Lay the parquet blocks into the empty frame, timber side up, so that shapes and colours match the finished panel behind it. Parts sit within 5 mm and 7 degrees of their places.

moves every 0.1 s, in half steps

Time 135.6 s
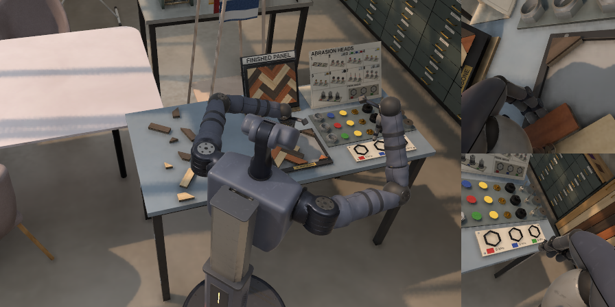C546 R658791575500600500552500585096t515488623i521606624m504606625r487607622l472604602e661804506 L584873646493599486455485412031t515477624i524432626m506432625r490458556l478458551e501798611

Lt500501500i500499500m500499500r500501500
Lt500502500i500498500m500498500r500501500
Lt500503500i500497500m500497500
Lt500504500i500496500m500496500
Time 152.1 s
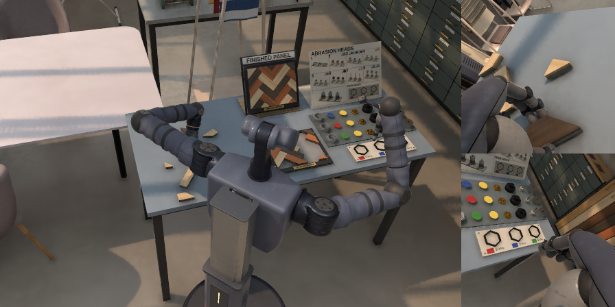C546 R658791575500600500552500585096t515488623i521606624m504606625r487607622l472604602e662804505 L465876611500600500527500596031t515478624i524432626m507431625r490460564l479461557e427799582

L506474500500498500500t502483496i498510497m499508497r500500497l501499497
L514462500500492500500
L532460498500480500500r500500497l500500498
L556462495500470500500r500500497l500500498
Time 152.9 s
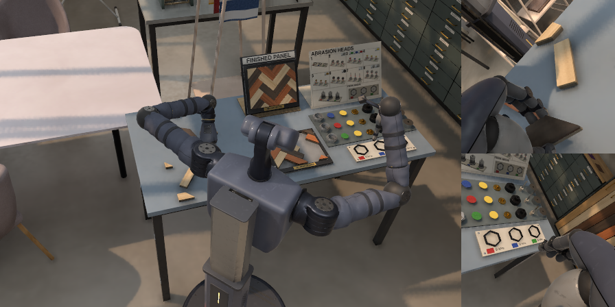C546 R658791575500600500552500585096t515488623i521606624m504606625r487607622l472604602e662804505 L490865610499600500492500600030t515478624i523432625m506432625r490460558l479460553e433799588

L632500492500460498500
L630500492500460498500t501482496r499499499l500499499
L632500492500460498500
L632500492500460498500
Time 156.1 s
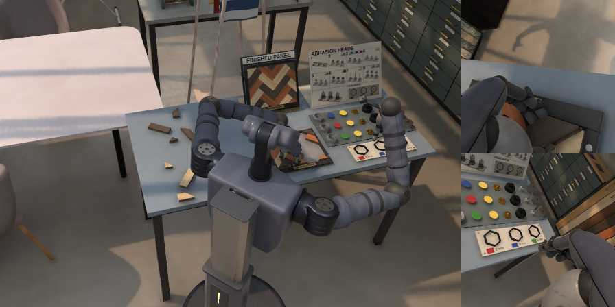C546 R658791575500600500552500585096t515488623i521606624m504606625r487607622l472604602e662804505 L581873604486599508411484543030t514477624i523433625m506432625r490457556l478459551e491803612

L498500500
Lt501486497i500507498m500506498
Lt501495499i500502499m500502499
Lt500501500i500499500m500499500
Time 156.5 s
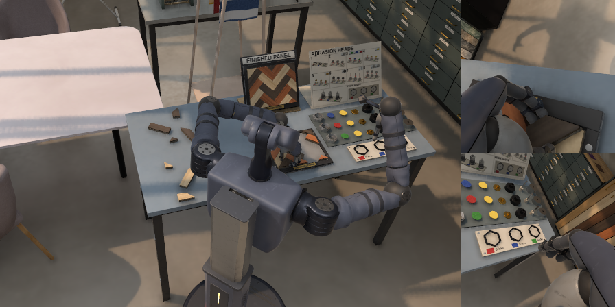C546 R658791575500600500552500585096t515488623i521606624m504606625r487607622l472604602e662804505 L581873604486599508411484543032t515478624i524432625m506431625r490457556l478459551e491803612

Lt500502500i499498500m500498500
Lt500503500i500497500m500497500
Lt500504500i500496500m500496500
Lt500507500i500492500m500493500r500502504l500501502
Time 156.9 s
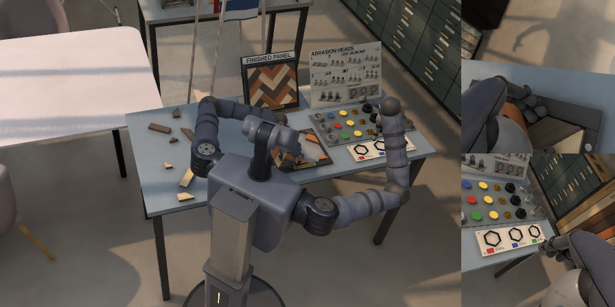C546 R658791575500600500552500585096t515488623i521606624m504606625r487607622l472604602e662804505 L581873604486599508411484543039t514482624i523428625m506427625r490457556l478459551e491803612

Lt500504500r500501504l500502505
Lr500502507l500501504
Lt501500500i501496500
L500500500498500498500r500500504l501500502
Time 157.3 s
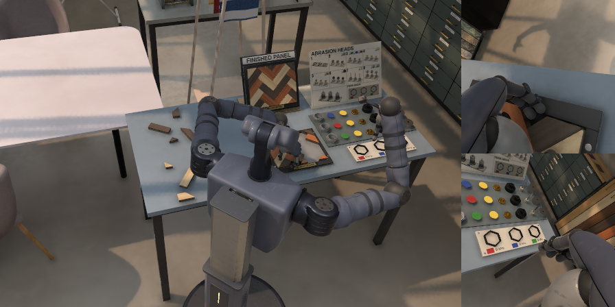C546 R658791575500600500552500585096t515488623i521606624m504606625r487607622l472604602e662804505 L581873604486599507411484543048t515485624i524422625m506422625r490460563l478460556e491803612

L500492500494500492500r500500502
L496480502492500484500r500500502l500500502e468504498
L486470506492500480500i500501500r500500502l500500502e458498499
L476466510492502482500r500500502e452502497
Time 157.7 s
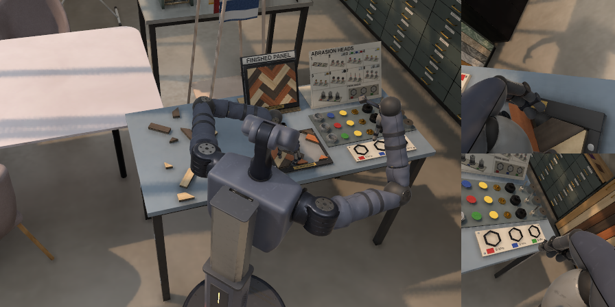C546 R658791575500600500552500585096t515488623i521606624m504606625r487607622l472604602e662804505 L580868605497600502410497544048t515485624i524421625m506422625r490459565l478460558e485803612

L460478521494506490500e452506495
L440492533496508498500l500500501e450502493
L417500547498508500500
L399500557500508500500
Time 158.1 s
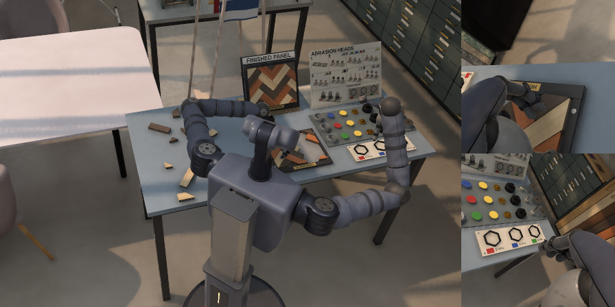C546 R658791575500600500552500585096t515488623i521606624m504606625r487607622l472604602e662804505 L566866613500600500413500549048t515485624i524422625m506422625r490459566l478460559e473804610

L389500562500510500500l501501501
L387500562500510500500e432498477
L389500562500508502500e440494477
L389500562500508502500e446492477
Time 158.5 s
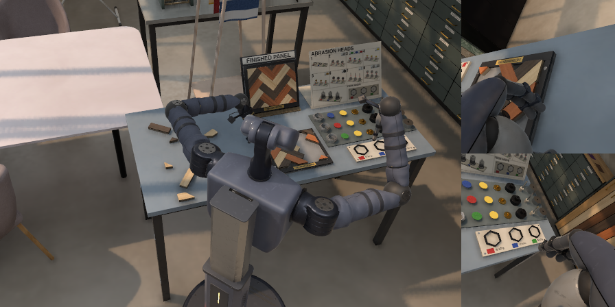C546 R658791575500600500552500586096t515488623i521606624m504606625r487607622l472604602e662804505 L542866626500600500416500554048t515485624i524422625m506422625r490459566l479461560e457804605

L389500562500510502500e458494481
L389500564500510502500e466496482
L389500562500508502500e474496486
L389502562500508500500e480498488
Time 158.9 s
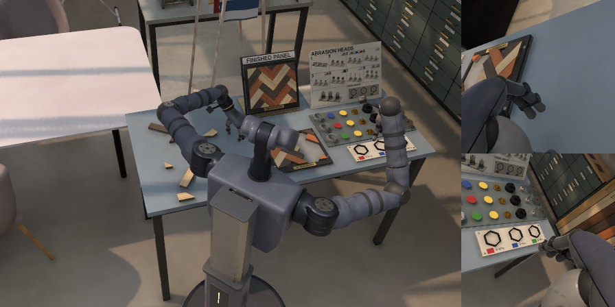C546 R658791575500600500552500585096t515488623i521606624m504606625r487607622l472604602e662804505 L518866639500600500420500560048t515485624i524422625m506422625r490459566l479461560e449803601

L395502560500508500500e492502496
L403508555500510502500e502502500
L419516545500508502500
L436520535500506502500
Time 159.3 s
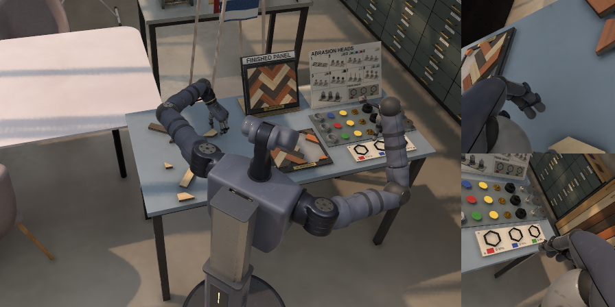C546 R658791575500600500552500585096t515488623i521606624m504606625r487607622l472604602e662804505 L498868650501600500423501564048t515485624i524422625m506422625r490459566l479461560e448804600

L460520523500506502500
L478518512
L490510506
hold
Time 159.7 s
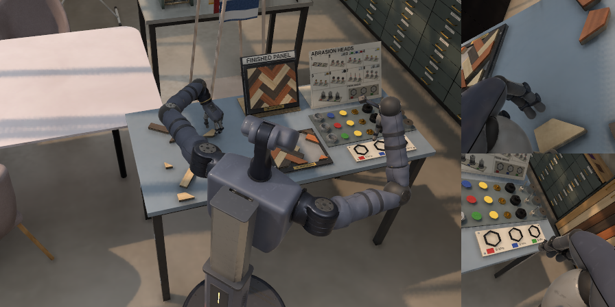C546 R658791575500600500552500585096t515488623i521606624m504606625r487607622l472604602e662804505 L493871652500600500425501566048t515485624i524422625m506422625r490459566l479461560e451806601

hold
hold
L502514500500502500500
L502526500500504500500
L500526498
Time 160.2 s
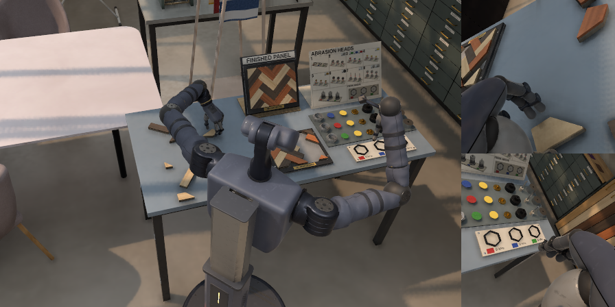C546 R658791575500600500552500585096t515488623i521606624m504606625r487607622l472604602e662804505 L494874652500600500426500567048t515485624i524422625m506422625r490459566l479461560e452807602

L500516500
L500508500
hold
hold
Lt500496500i500504500m500504500
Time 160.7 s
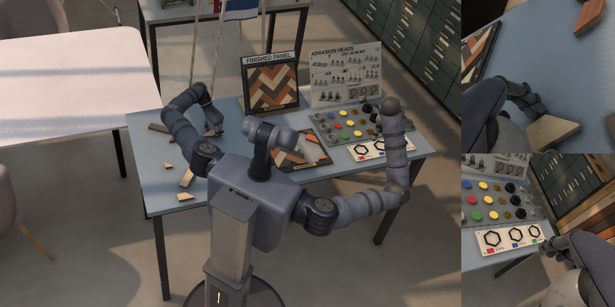C546 R658791575500600500552500585096t515488623i521606624m504606625r487607622l472604602e662804505 L494876652500600500426500567048t515485624i524422625m506422625r490459566l479461560e453808602

Lt500495500i500505500m500505500
Lt500495500
Lt500496500i500505500m500505500
Lt500496500i500505500m500504500
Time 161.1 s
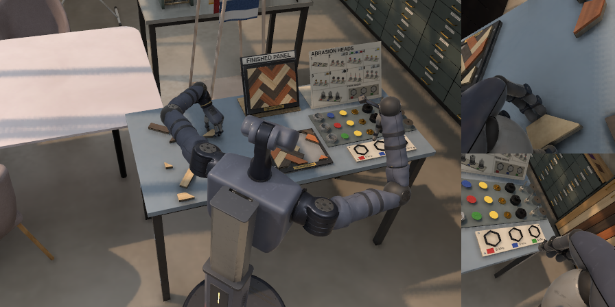C546 R658791575500600500552500585096t515488623i521606624m504606625r487607622l472604602e662804505 L494876652500600500426500567038t515480624i524427625m506428625r490459566l479461560e453808602

Lt500496500m500505500
Lt500496500i500505500m500505500
Li499501500m500501500
Lt500490498i499504499m500503499r500500498l500500498
Lt501483496i499506498m500506497r500500497l500500497
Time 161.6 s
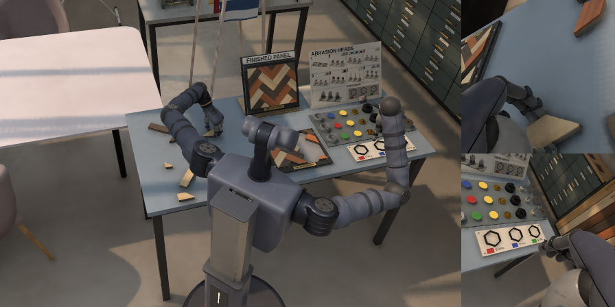C546 R658791575500600500552500585096t515488623i521606624m504606625r487607622l472604602e662804505 L494876652500600500426500567032t515477625i524431625m506431625r490460566l479461559e452808602

Lt501482495i499508498m500507497l501500497
L500492498t501482496i499510498m500509497r500500497l501499497
L502482498r500500497
L508468498l500500498
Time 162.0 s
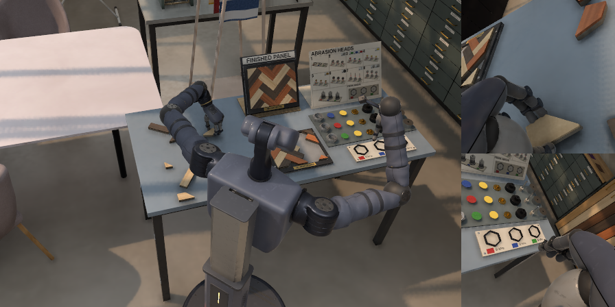C546 R658791575500600500552500585096t515488623i521606624m504606625r487607622l472604602e662804505 L494874652500600500426500567030t515477624i524431625m507431625r490460562l479460556e452807602

L520460494500498500500i499509498r500500497l500500498
L542458487500494500500e492478498
L566464481500494500500t502482495r500500497l500499498
L594476473500494500500
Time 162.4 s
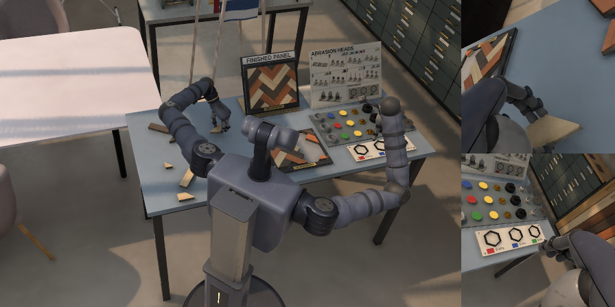C546 R658791575500600500552500585096t515488623i521606624m504606625r487607622l472604602e662804505 L505866649500600500424500565030t515477624i524431625m507431625r490460559l479460553e451804601

L614488466500494500500
L622496464500492500500r500499498l500499498
L623500462500492500500e542500519
L625500462500492498500e550498521
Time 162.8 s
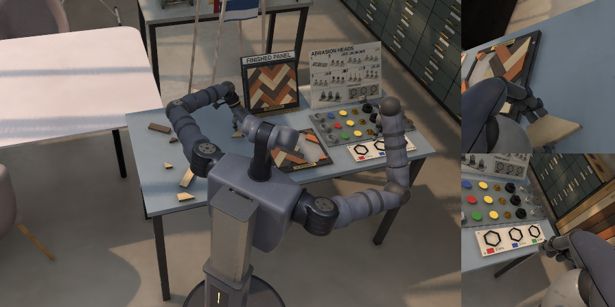C546 R658791575500600500552500585096t515488623i521606624m504606625r487607622l472604602e662804505 L531865642499600500420500561030t515476624i524431625m507431625r491459557l478459551e458804605

L623498462500494498500r499499499l500499499e556500521
L623500462500494498500
L624500464500494500500
L624500464500492500500r500498499
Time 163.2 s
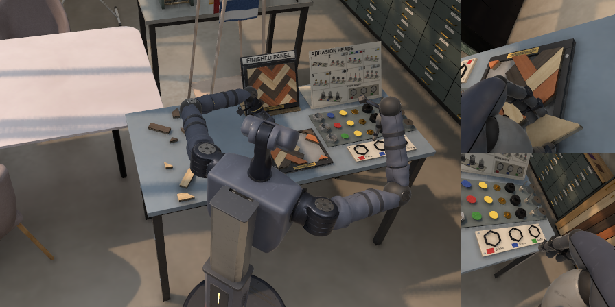C546 R658791575500600500552500585096t515488623i521606624m504606625r487607622l472604602e662804505 L557865634499600499418500557030t515476624i524431625m507431625r490458556l478458551e472805609

L624500464502492498500e584500515
L623498462502492498500e588494511
L623498462500494500500
L623500462500494500500
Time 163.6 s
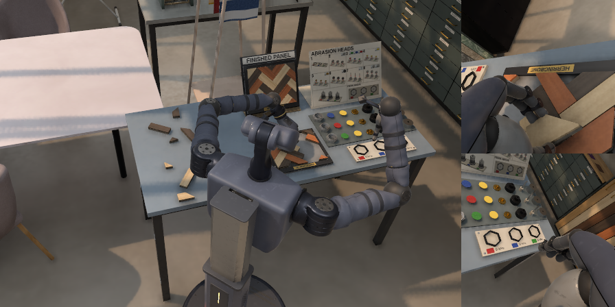C546 R658791575500600500552500585096t515488623i521606624m504606625r487607622l472604602e662804505 L584865626499600499415500552030t515476624i524431625m507431625r490457555l478458550e491805612

L624500464502494498500
L618500466502492498500e600498485
L610500466500492498500e598496479
L590506473500494498500
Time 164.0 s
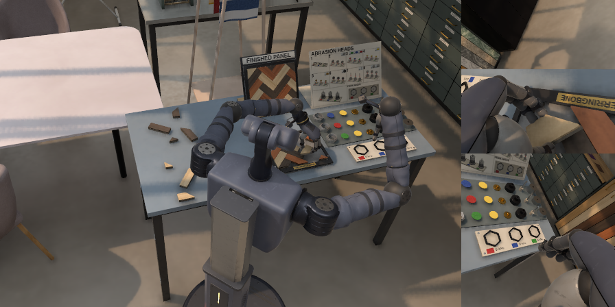C546 R658791575500600500552500585096t515488623i521606624m504606625r487607622l472604602e662804505 L608865619500600499412500548030t515476624i524431625m507431625r490457555l478458550e513806608

L570514479502494500500
L544518487
L526516494
L510510498500498498500
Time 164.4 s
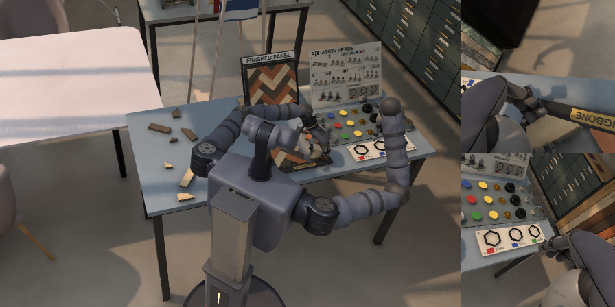C546 R658791575500600500552500585096t515488623i521606624m504606625r487607622l472604602e662804505 L617869617499600500411500546030t515476624i524431625m507431625r490457555l478458550e524808604

hold
hold
hold
L496504502
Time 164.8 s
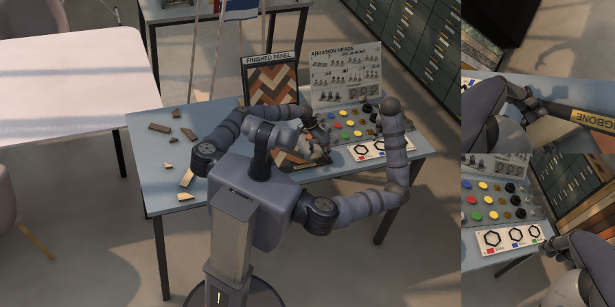C546 R658791575500600500552500585096t515488623i521606624m504606625r487607622l472604602e662804505 L617869617500600500411500545030t515476624i524431625m507431625r490457555l478458550e524808604

L494508502
L496508500500502500500
L498506500
L500508500498500494500t503483496m499509497
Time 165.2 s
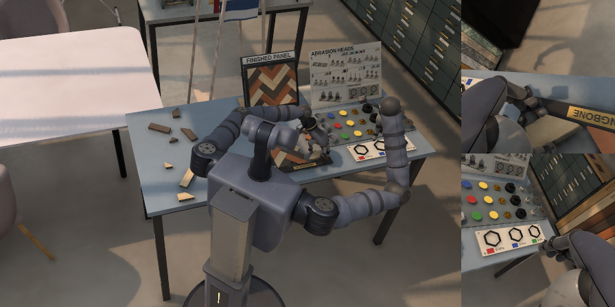C546 R658791575500600500552500585096t515488623i521606624m504606625r487607622l472604602e662804505 L616871617500600500411501546030t515476624i524431625m507431625r490457555l478458550e524809604

L500508500494500488500
L498506500492500484500
L496504502492498482500
L496504502494500488500
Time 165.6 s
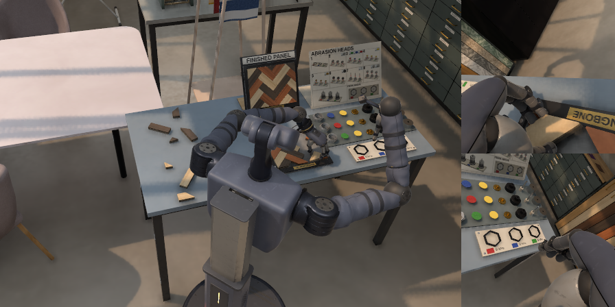C546 R658791575500600500552500585096t515488623i521606624m504606625r487607622l472604602e662804505 L616872617512599494412513545030t516477624i524431625m506432625r490457555l478458550e519814605

hold
hold
hold
Lt500487497i499507498m500506498
Lt500495499i500502499m500502499
